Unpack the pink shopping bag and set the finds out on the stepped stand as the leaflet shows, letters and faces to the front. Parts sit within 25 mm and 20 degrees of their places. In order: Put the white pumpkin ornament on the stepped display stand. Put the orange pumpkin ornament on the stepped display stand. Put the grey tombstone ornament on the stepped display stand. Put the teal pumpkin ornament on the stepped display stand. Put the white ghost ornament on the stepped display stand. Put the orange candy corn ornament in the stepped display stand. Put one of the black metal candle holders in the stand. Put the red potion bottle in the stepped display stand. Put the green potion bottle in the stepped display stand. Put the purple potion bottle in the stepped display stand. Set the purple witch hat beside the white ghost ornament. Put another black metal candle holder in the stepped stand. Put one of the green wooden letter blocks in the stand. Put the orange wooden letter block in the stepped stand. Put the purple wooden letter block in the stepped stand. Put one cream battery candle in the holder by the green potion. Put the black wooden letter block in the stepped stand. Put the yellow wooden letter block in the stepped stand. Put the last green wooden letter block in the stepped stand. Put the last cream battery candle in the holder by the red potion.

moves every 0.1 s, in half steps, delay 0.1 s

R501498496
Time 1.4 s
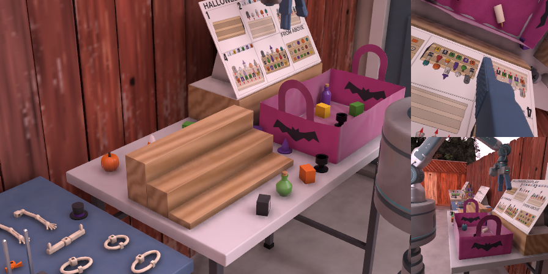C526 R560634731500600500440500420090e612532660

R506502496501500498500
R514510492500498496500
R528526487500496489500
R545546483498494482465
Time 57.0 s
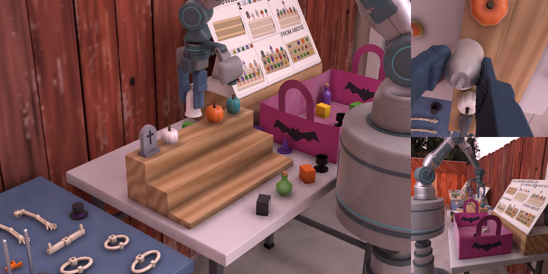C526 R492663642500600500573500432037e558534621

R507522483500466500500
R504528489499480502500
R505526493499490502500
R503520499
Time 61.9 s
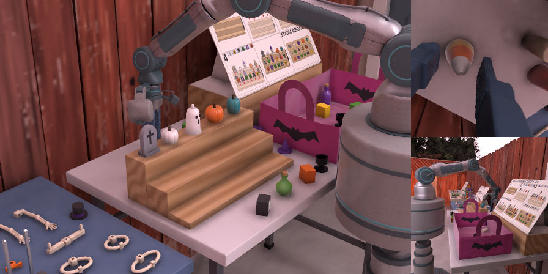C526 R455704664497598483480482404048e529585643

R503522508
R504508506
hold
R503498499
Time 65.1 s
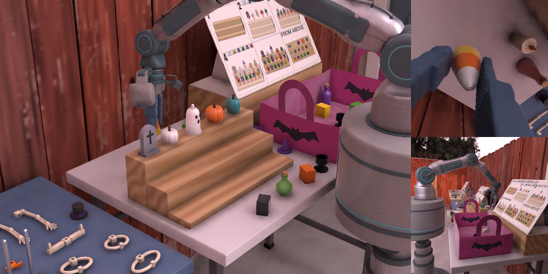C526 R458690663496599484479483404034e533575642

R560412461498508499500
R566404457498510499500
R569402454499510497500
R569404454499508497500
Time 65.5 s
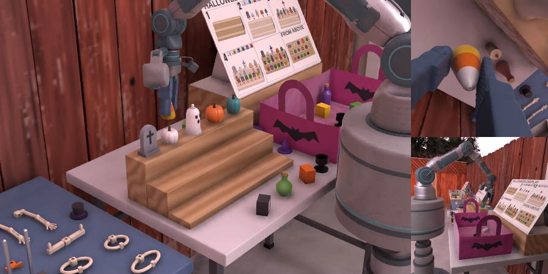C526 R470672655494599484473483405034e543554636

R566408453499508497500
R569422450499510497500
R576440448499510497500
R582472450498510499500
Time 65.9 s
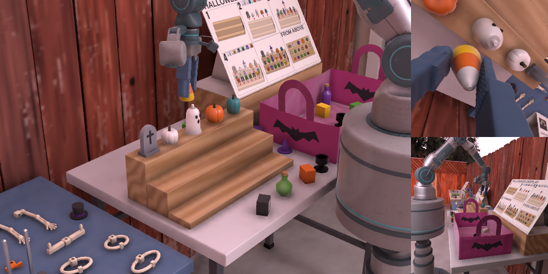C526 R484655645494599484466483407034e557536628

R581508452498510499500
R573544455499510497500
R560570461501510498500
R549584468500508500500
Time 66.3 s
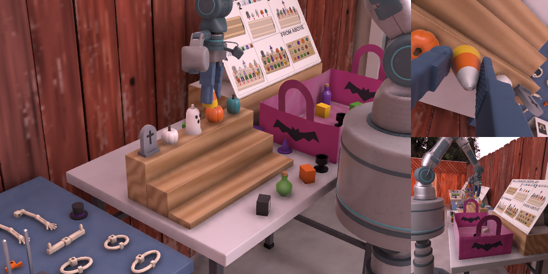C526 R499659635493599484460483410034e567528622

R542588474
R533582483500504500500
R523572490
R513560494
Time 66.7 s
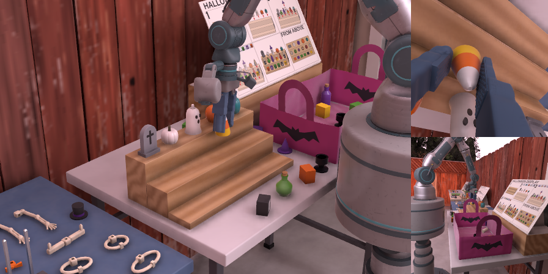C526 R507678630492599485456483412034e561532623

R505548498
R501536498
R501524498
R503514499
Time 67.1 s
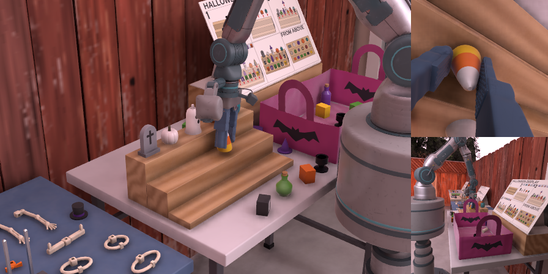C526 R507688629493599485456483412034e554539625

R504506501
R504504501
R504508501
R503508499500500500516
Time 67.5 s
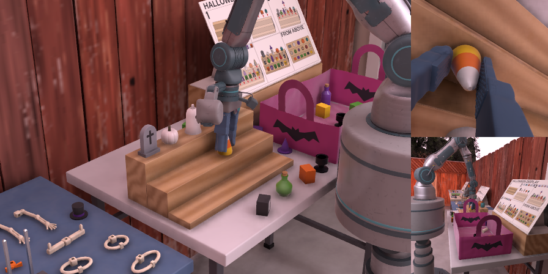C526 R508690629492599485456483412034e552540626

hold
hold
R502500501
hold
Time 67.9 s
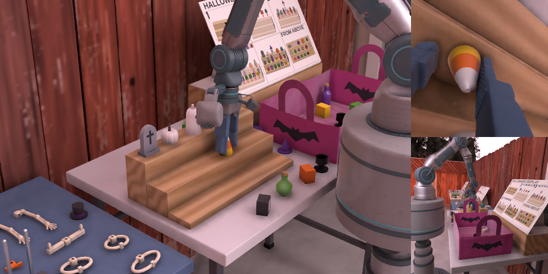C526 R508691629493599485456483412050e551541626

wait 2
R501484498
R500468496
R500440496
R503416499
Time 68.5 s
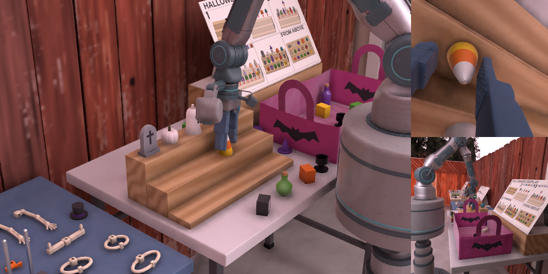C526 R507687629492599485456483412050e553539625

R508394507500502500500
R518386515500504500500
R535396531500510500500
R552414548501516498500
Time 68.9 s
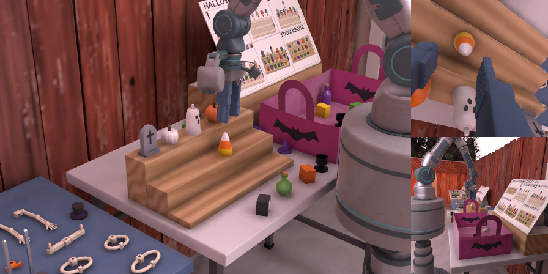C526 R509665631491599485454483413050e567528621

R572438569501524496500
R588458582504528495496
R598468590504530495500
R601468593506532496500
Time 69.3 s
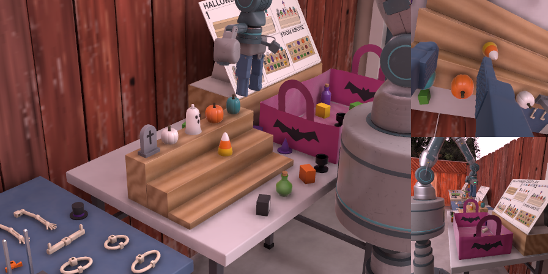C526 R524654645491599488440485422049e584520621

R600472595506532496500
R601478593507532494500
R604486596505532493500
R606496597505532493500
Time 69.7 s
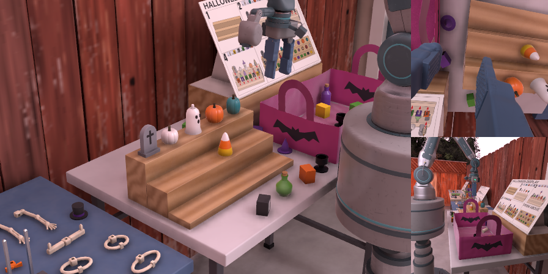C526 R545648664491599493423488437046e597516623

R605510594505532493500
R599524588505532493500
R591544580505530493500
R584562576503526493500
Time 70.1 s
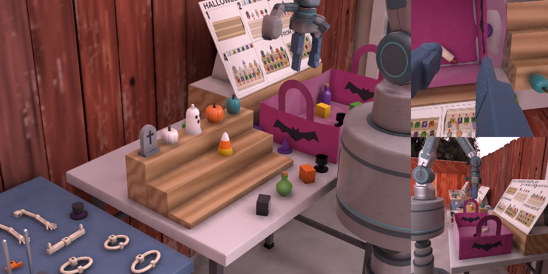C526 R565651683492600497411492456046e603516629

R580582570503524493500
R578594569504524495500
R577600566504524495500
R575598568502522494500
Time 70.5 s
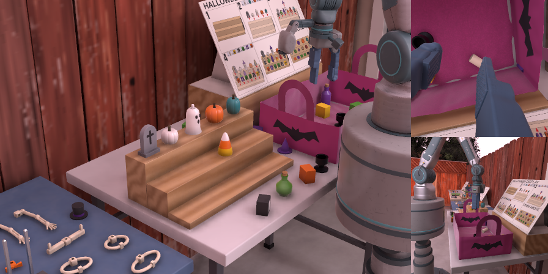C526 R582669698495600498404495472046e602523647

R570596562502522494500
R564590555502520494500
R557576546502518494500
R549562539503514497500
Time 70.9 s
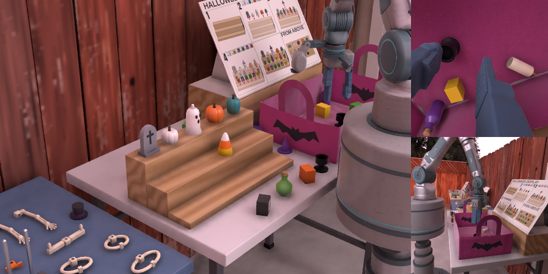C526 R596688711498600499401498487046e605536668

R537544527503510497500
R523530518503508499500
R512516509
R507506503501502498500
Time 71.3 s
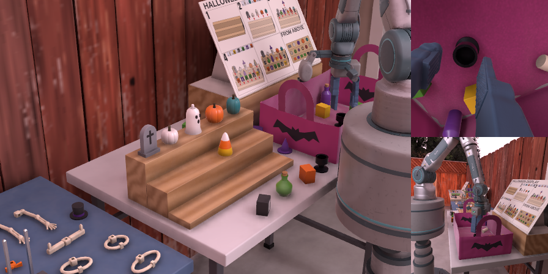C526 R602696716499600500400499494046e608545677

hold
R501498498
hold
hold
hold
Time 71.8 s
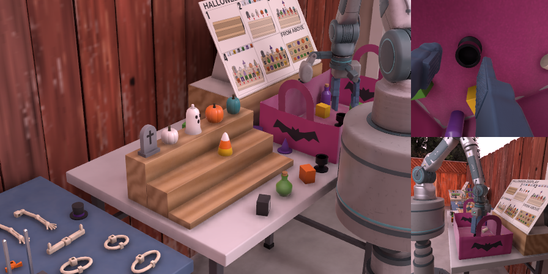C526 R603697717500600500400500494046e608546678

hold
R498498495
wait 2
R501498498
hold
R501500498
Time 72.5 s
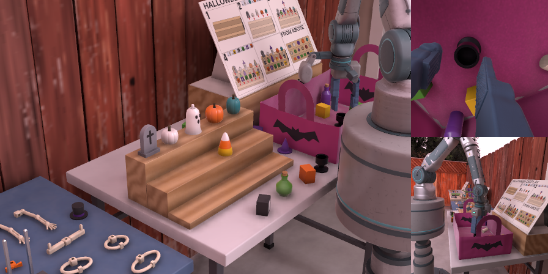C526 R602697717500600500400500494046e608546678

R497508497
R495518496
R497528497
R499532497
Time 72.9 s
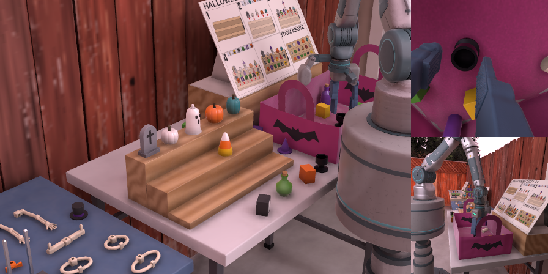C526 R602700716500600499400500494046e607547680

R501534498
R501532498
R504526500502500501500
R507516498
